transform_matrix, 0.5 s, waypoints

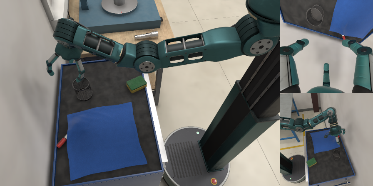R 708 -135 282, 33 6 -94, 18 97 13, 101, tips 0 -63 153, 50 29 153, -49 28 153. Camera 508 458 927, -9 -56 -82, -99 15 0
matrix: -0.927 0.183 0.328 0.708 0.215 0.975 0.063 -0.135 -0.308 0.129 -0.942 0.282; gripper: 0.101; thumb: 0.000 -0.063 0.153; index: 0.050 0.029 0.153; middle: -0.049 0.028 0.153

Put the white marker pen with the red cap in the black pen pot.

matrix: -0.896 -0.171 0.409 0.756 -0.127 0.983 0.133 -0.021 -0.424 0.067 -0.903 0.272; gripper: 0.063; thumb: 0.000 -0.047 0.153; index: 0.030 0.017 0.153; middle: -0.029 0.017 0.153
